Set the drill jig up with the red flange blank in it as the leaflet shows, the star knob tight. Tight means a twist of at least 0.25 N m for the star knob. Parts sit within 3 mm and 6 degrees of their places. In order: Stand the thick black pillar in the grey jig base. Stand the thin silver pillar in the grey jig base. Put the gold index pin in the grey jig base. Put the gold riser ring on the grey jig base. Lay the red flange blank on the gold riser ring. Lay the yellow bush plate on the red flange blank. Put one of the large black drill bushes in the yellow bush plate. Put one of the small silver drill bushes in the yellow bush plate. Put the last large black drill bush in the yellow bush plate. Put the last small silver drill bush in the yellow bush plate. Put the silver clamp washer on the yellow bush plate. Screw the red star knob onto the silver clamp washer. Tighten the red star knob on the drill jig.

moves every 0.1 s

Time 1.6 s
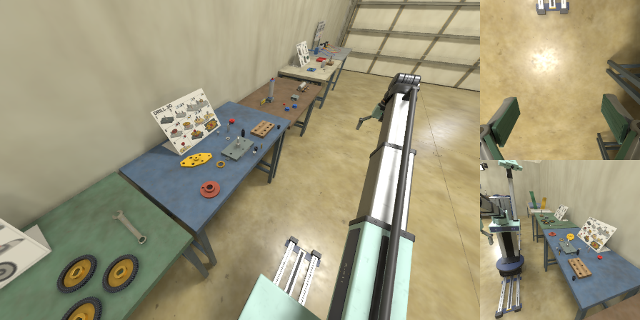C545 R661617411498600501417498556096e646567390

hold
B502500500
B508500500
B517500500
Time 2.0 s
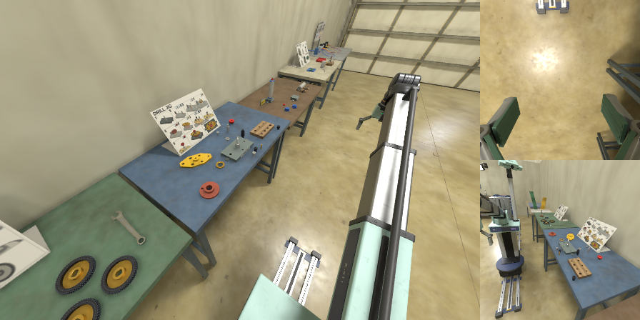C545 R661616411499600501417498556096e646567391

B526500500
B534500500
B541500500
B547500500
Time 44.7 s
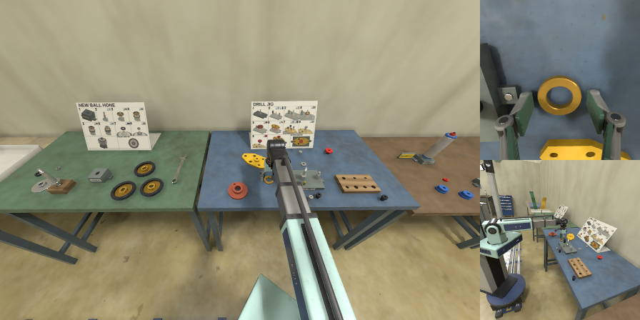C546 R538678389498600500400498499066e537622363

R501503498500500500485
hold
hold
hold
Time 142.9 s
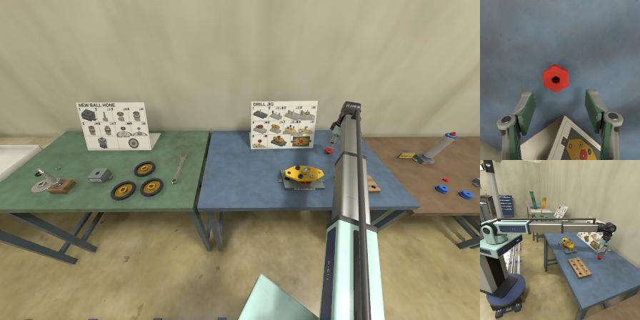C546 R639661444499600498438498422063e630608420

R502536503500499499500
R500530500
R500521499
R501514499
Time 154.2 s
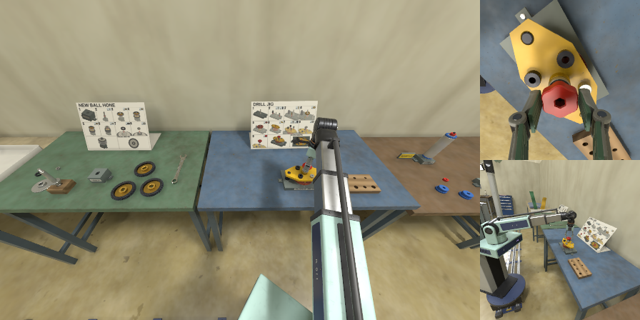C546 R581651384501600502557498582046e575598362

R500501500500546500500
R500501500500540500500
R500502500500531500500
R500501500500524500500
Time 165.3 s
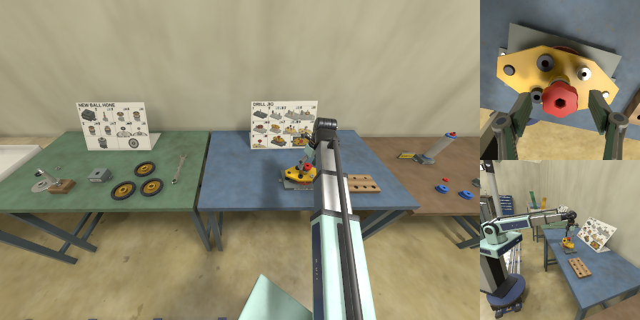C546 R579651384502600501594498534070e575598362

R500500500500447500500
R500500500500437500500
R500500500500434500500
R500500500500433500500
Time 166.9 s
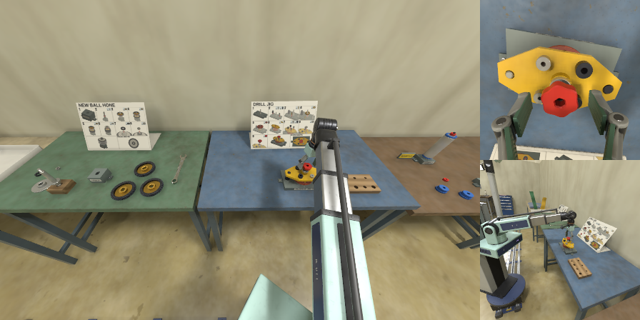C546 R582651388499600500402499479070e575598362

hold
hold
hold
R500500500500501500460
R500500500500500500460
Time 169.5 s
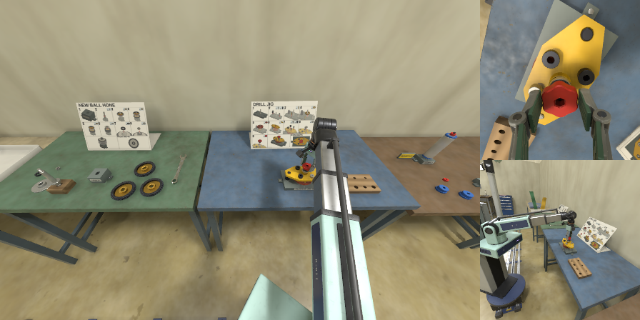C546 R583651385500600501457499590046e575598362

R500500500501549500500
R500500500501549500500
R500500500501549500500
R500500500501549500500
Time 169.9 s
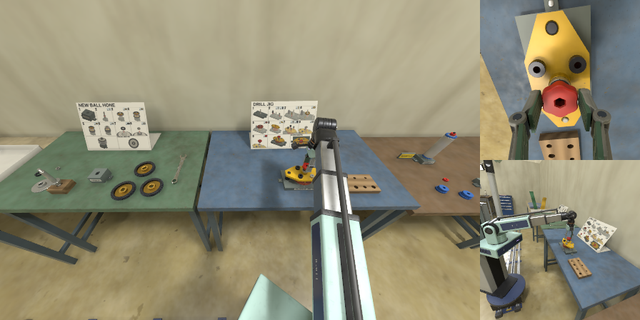C546 R582651384500600501515499599046e575598363

R500500500501549500500
R500500500501549500500
R500500500501549500500
R500500500501549500500
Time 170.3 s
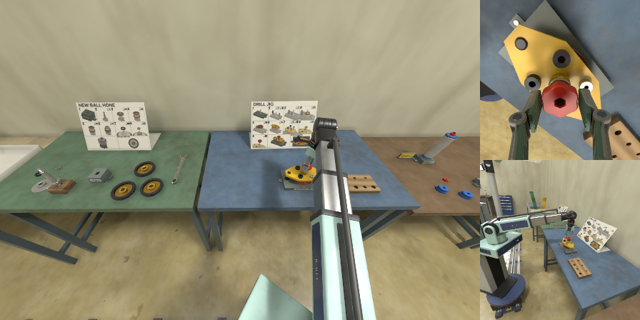C546 R580651384501600501568499573046e575599363

R500500500501549500500
R500500500501546500500
R500500500501531500500
hold
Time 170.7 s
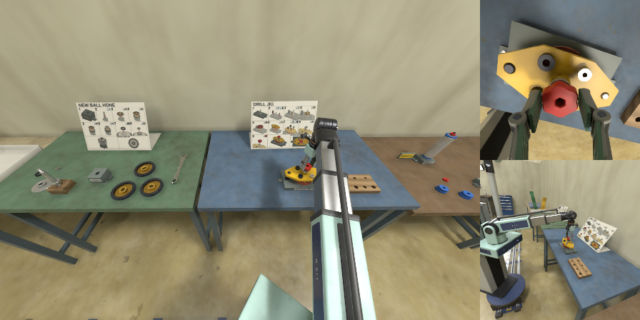C546 R579651384501600501594499533046e575599362

R500500500500505499500
hold
hold
hold
R500500500500500500524
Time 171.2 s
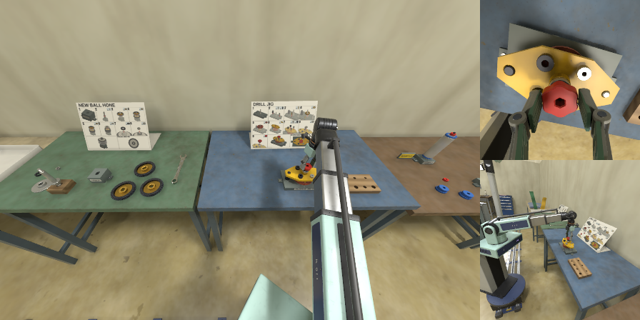C546 R579651384501600501595499531046e575599362

hold
hold
hold
hold
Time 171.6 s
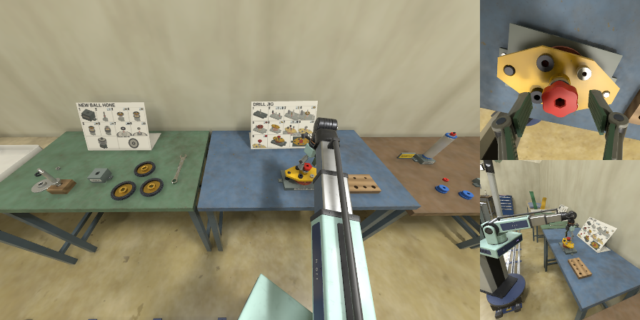C546 R579651384501600501595499531070e575599362

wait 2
R500500500500495500500
R500500500500475500500
R500500500500454500500
R500500500500440500500
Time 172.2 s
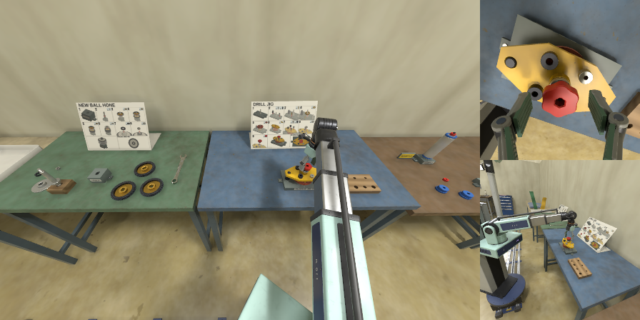C546 R579651384501600501589499546070e575599362

R500500500500435500500
R500500500500433500500
R500500500500433499500
R500500500500433499500
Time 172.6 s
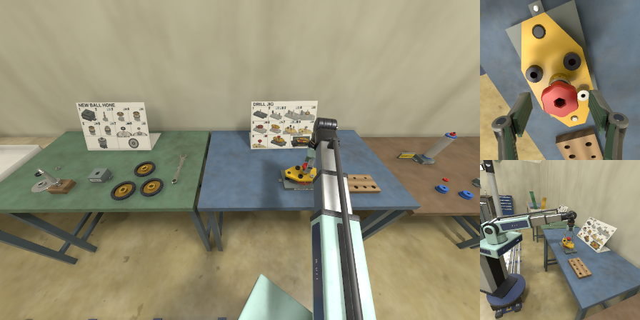C546 R582651384500600501520498598070e575599362

R500500500500433500500
R500500500500433500500
R500500500500433500500
R500500500500433500500
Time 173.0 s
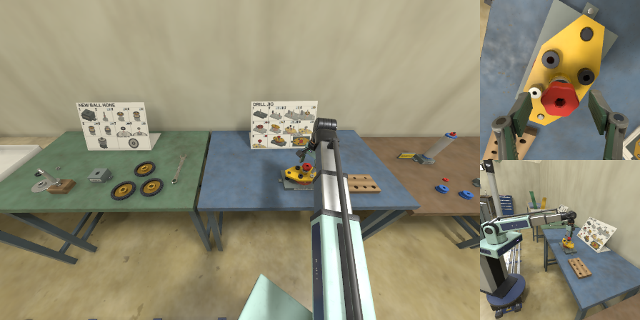C546 R583651385499600501442498582070e575599362

R500500500500433499500
R500500500500433499500
R500500500500433499500
R500500501500434500500
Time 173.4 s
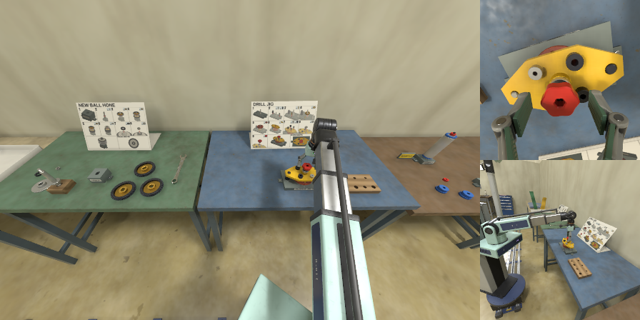C546 R583651387499600501401499514070e575599362

R500500501500449500500
R500500500500471500500
hold
hold
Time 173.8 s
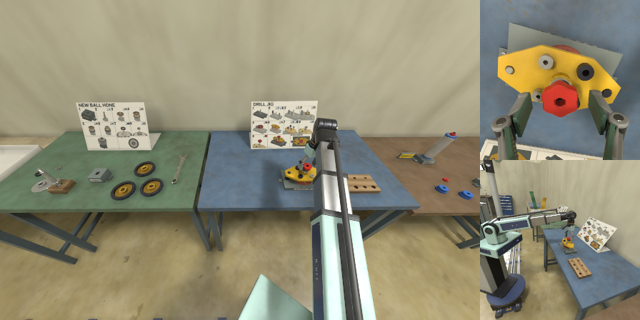C546 R582651388499600500405499469070e575599362

hold
R500500500500500500460
R500500500500500500460
R500500500500500500460
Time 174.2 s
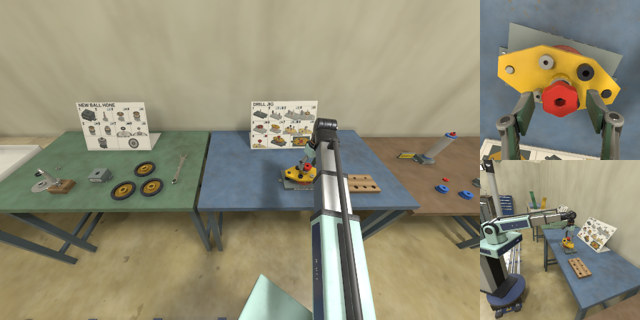C546 R582651388499600500405499469055e575599362

R500500500500500500460
R500500500500500500490
R500500500500500500490
R500500500500501500490
hold
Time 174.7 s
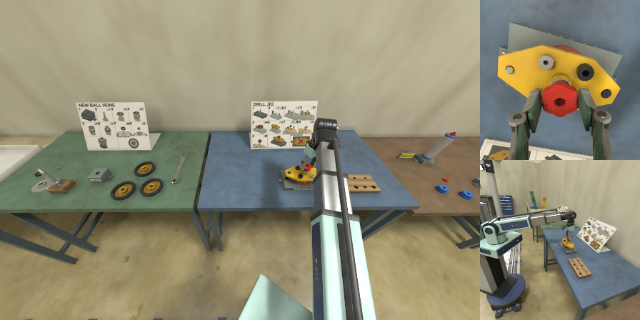C546 R582651388499600500405499469046e575599362

hold
hold
R500500500500505500500
R500500500500519500500
R500500500500535500500
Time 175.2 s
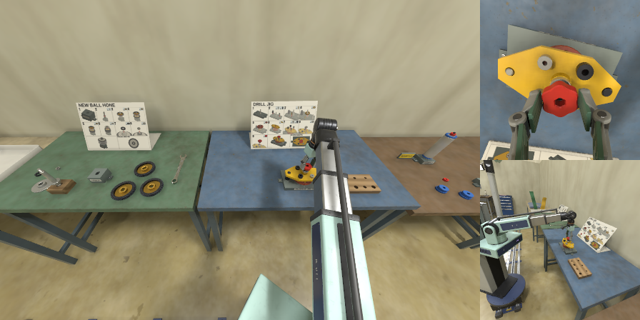C546 R582651388499600500403499477046e575599362

R500500500500545500500
R500500500500548500500
R500500500500549500500
R500500500500549500500
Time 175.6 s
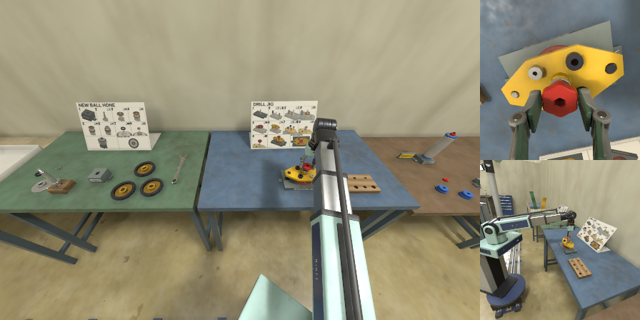C546 R583651387499600501405499532046e575599362

R500500500500549500500
R500500500500549501500
R500501500500549501500
R500501500500549501500
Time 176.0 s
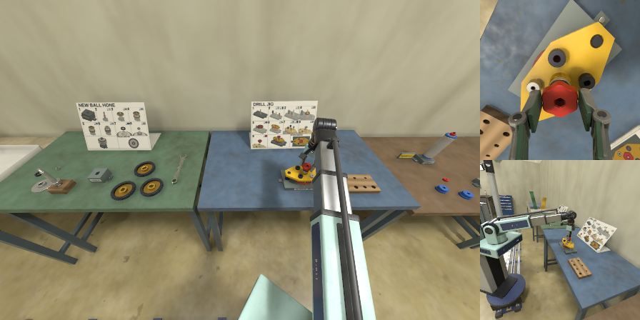C546 R583651385500600501440499580046e575599362

R500501500500549500500
R500500500500549500500
R500500500500549500500
R500500500501549500500
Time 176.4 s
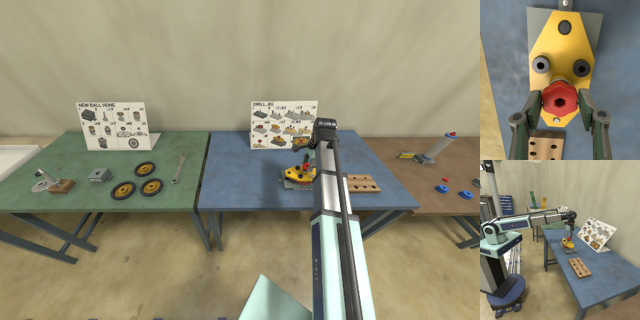C546 R582651384500600501495499600046e575599363

R500500500501549500500
R500500500501549500500
R500500500501549500500
R500500500501549500500
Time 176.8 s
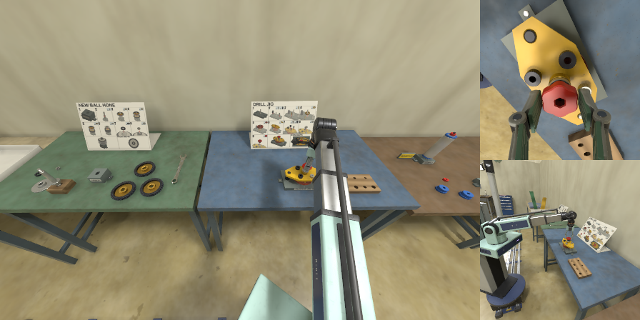C546 R581651384501600501552499585046e575599363

R500500500501549500500
R500500500501549500500
R500500500501545500500
R500500500501530500500
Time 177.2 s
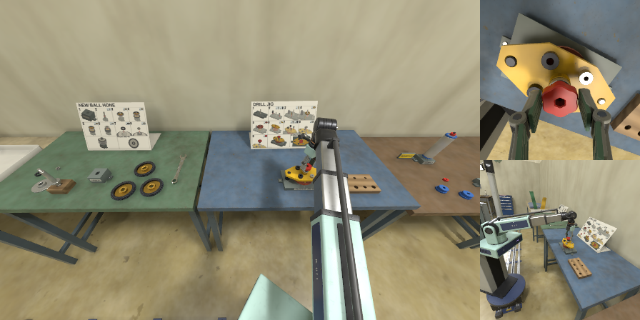C546 R579651384501600501591499542046e575599363

hold
hold
hold
hold
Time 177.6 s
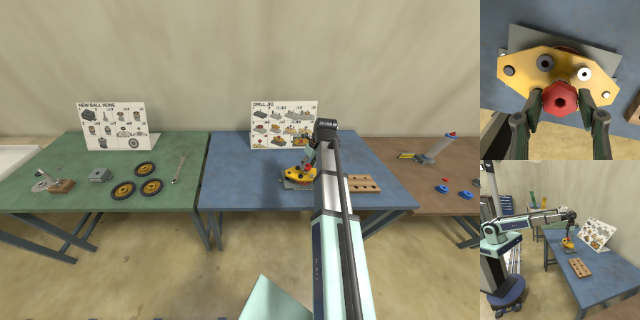C546 R579651384501600501595499531046e575599362

R500500500500500500524
hold
hold
hold
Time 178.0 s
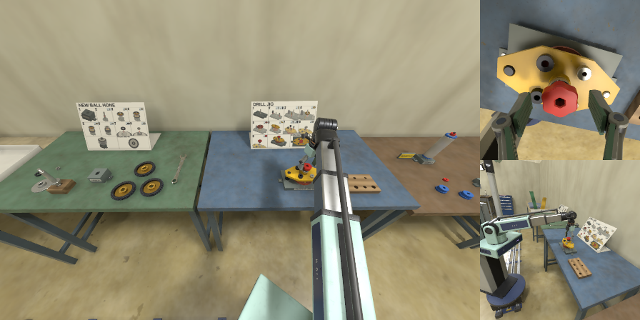C546 R579651384501600501595499531070e575599362

hold
hold
R500500500500493500500
R500500500500473500500
R500500500500452500500
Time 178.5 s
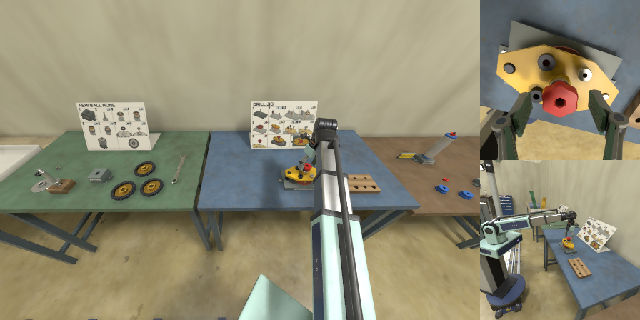C546 R579651384501600501591499541070e575599362

R500500500500439500500
R500500500500434500500
R500500500500433500500
R500500500500433499500
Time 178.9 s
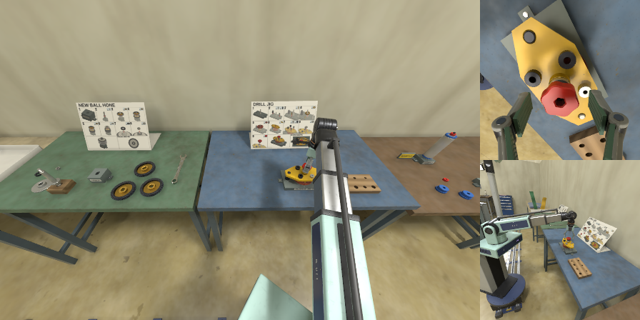C546 R581651384500600501537499593070e575599363

R500500500500433499500
R500500500500433500500
R500500500500433500500
R500500500500433500500
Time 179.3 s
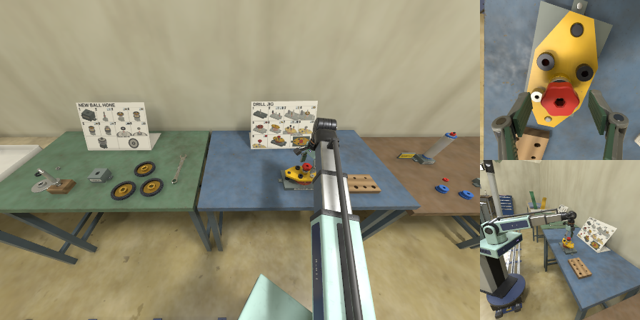C546 R583651385499600501458499591070e575599362

R500500500500433499500
R500500500500433499500
R500500500500433500500
R500500500499433500500
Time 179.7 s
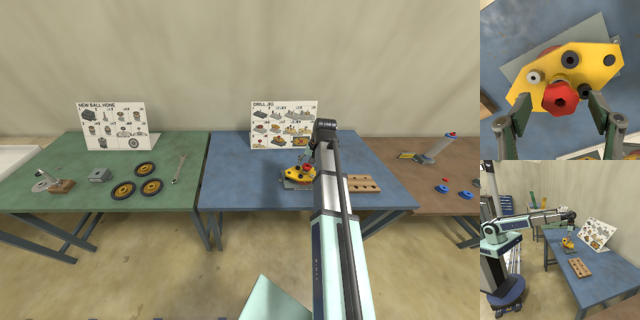C546 R583651386499600501409499541070e575599362

R500500500500435500500
R500500500500452499500
R500500500500474500500
hold
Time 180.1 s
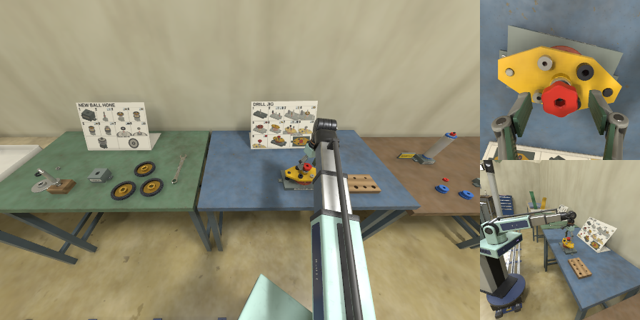C546 R582651388499600500404499471070e575599362

R500500501500498500500
hold
hold
R500500500500500500460
